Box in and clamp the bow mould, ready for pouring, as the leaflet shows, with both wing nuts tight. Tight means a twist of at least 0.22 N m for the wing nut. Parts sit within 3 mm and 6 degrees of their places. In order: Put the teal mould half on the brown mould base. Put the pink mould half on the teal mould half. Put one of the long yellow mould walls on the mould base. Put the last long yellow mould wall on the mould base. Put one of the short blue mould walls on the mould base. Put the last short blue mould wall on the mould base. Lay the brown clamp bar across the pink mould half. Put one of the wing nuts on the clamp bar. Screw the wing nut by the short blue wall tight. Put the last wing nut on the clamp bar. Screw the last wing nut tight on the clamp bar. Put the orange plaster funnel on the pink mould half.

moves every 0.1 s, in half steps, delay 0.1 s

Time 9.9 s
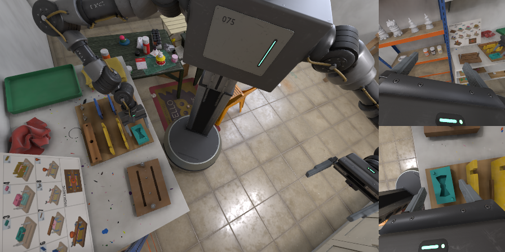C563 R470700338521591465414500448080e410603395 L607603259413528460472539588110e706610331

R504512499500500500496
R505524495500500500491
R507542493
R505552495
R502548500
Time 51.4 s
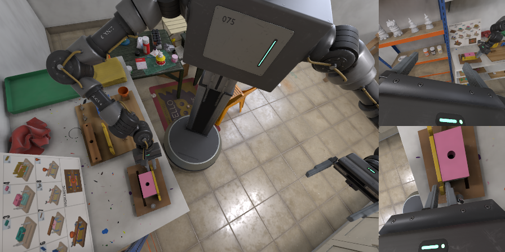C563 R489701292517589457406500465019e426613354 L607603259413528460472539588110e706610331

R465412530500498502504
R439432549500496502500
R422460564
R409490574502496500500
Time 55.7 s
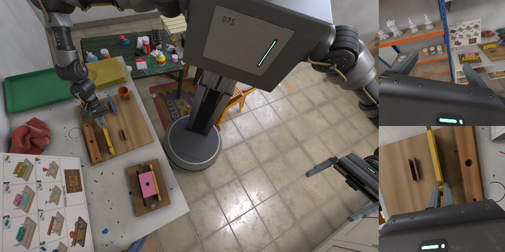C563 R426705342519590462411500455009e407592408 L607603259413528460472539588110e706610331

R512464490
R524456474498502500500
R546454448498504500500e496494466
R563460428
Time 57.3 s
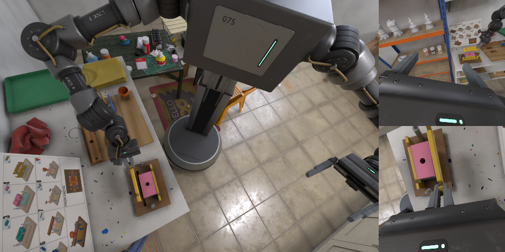C563 R470690289515590460407500464009e418601359 L607603259413528460472539588110e706610331

R506548497
R501530504
R499514504
R500508502
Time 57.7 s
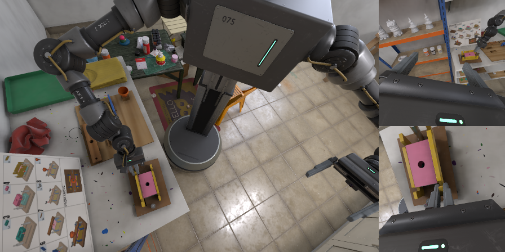C563 R473699286515590460406500465009e422607356 L607603259413528460472539588110e706610331

hold
hold
R501500504
hold
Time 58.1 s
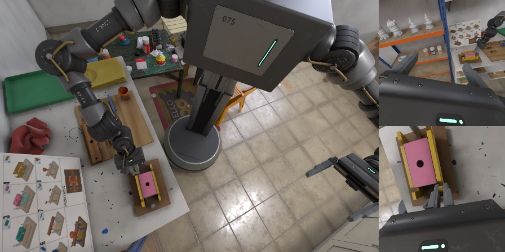C563 R473700286515590460406500465009e423608356 L607603259413528460472539588110e706610331

hold
hold
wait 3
R503502504498502500500
R505504503
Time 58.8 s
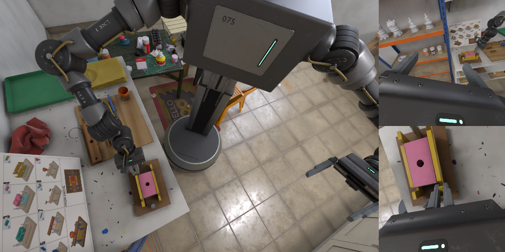C563 R473700286515590460406500465009e423608356 L607603259413528460472539588110e706610331

R505510505
R503512504
R503516504
R503516504
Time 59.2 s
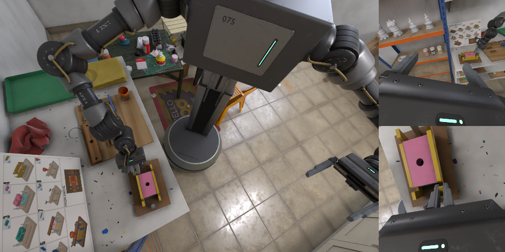C563 R473702287514590459406500466009e423609356 L607603259413528460472539588110e706610331

R501514504
R500510502
R500506502
R500504502
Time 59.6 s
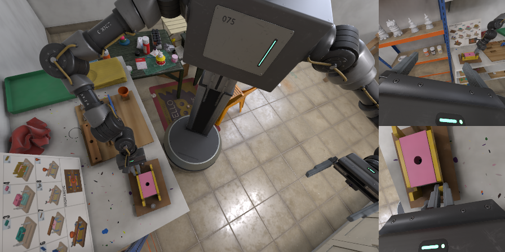C563 R473705287515590459406500466009e424611356 L607603259413528460472539588110e706610331

hold
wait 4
R500504502500500500514
R500504502500500500510
hold
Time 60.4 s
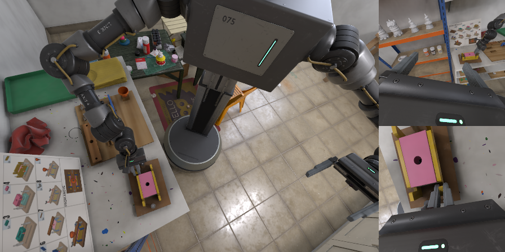C563 R473705287514590459406500466011e424611356 L607603259413528460472539588110e706610331

hold
hold
hold
R503500504500500500506
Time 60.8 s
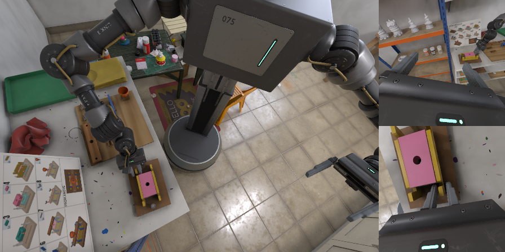C563 R473705287515590459406500466022e424611356 L607603259413528460472539588110e706610331

R500500502
hold
hold
hold
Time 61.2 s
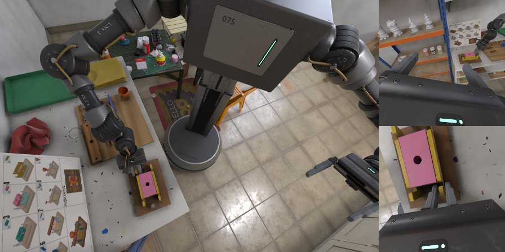C563 R473705287515590459406500466018e424611356 L607603259413528460472539588110e706610331

R500490502
R501478504
R501454504
R495436509500500500505
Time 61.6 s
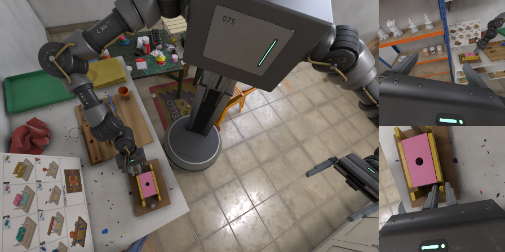C563 R473702287515590459406500466018e423610356 L607603259413528460472539588110e706610331

R484422525e472448513
R468422548500498500500e461442535
R451444571
R440470587500496500500
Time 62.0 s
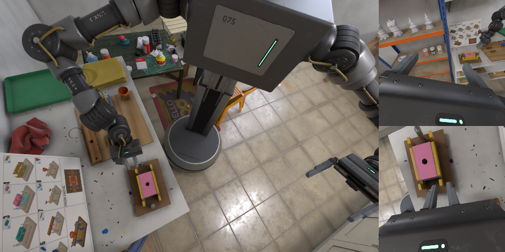C563 R469687293515590459406499465023e418601360 L607603259413528460472539588110e706610332

R434494599502496500500
R432506599502496500500
R434514599
R433516597500496500505
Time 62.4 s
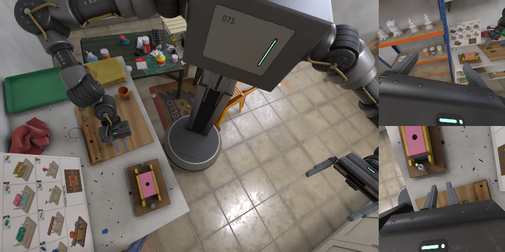C563 R457685311516590460407500463023e409595380 L607603259413528460472539588110e706610332

R433516597
R431514597500496500500
R433514597500496500500
R433516597
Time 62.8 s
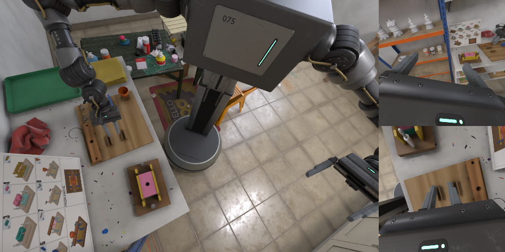C563 R443688329517590461408500461028e406590401 L607603259413528460472539588110e706610332

R433516597500496500500
R433516597
R435516594500496500505
R435516596500496500503
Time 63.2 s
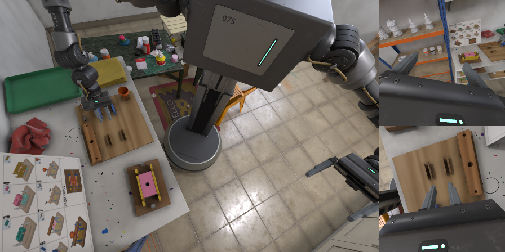C563 R430691348517591461409500459028e407583417 L607603259413528460472539588110e706610332

R434516599
R433516597500498500500
R436516590502498500500
R443514583502496502503
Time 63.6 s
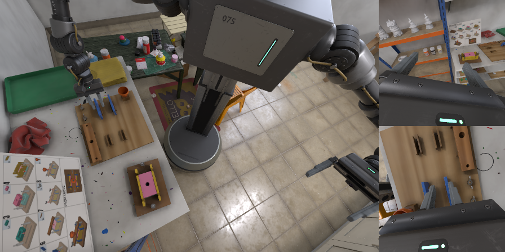C563 R417694366518591462410500457031e409577426 L607603259413528460472539588110e706610332

R453512569
R463510557500498500500
R474506537
R486506525
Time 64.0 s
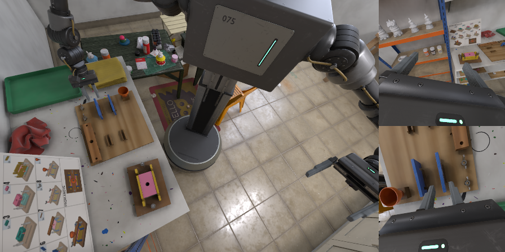C563 R408695379519591463411500455034e410574430 L607603259413528460472539588110e706610332

R494504513
hold
R498502502
R500502502
hold
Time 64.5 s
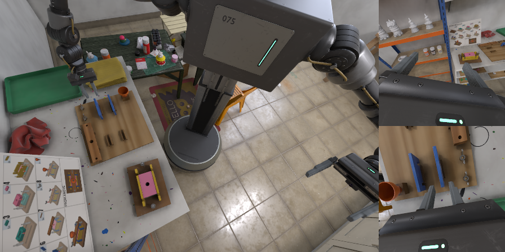C563 R407696381519591463411500455034e410574430 L607603259413528460472539588110e706610331

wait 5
R500504502
hold
hold
hold
R502512500500498500496
R502524500500498502492
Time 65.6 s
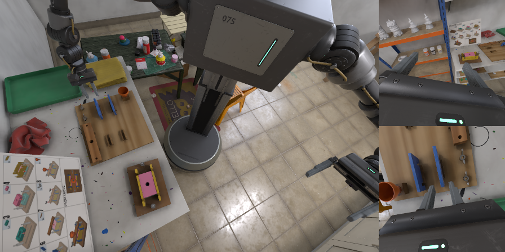C563 R407696381519591463411500455034e410574430 L607603259413528460472539588110e706610331

R502542500
R502552502500500500491
R502546502
R500532502
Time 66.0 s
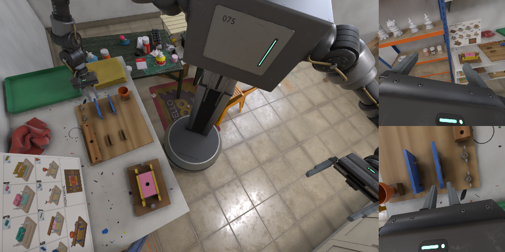C563 R407703380519591463411500454025e409579426 L607603259413528460472539588110e706610332

R500516502
hold
hold
R502502502500500500475
